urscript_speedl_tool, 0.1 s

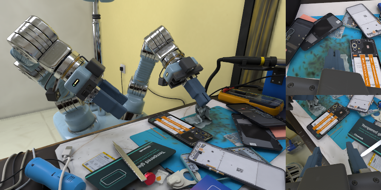R -49 190 437, 76 65 4, 5 0 -100, 56. L 163 200 504, 50 61 -61, -84 19 -50, 2. Camera 1031, 1 35 94, 100 -2 0

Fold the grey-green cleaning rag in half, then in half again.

speedl(in_tool([0.002, -0.002, 0.000, 0.00, 0.00, 0.00]), a=5) # right
rq_move(104) # right
speedl(in_tool([-0.004, 0.001, -0.002, 0.03, -0.01, 0.02]), a=5) # left
rq_move(254) # left
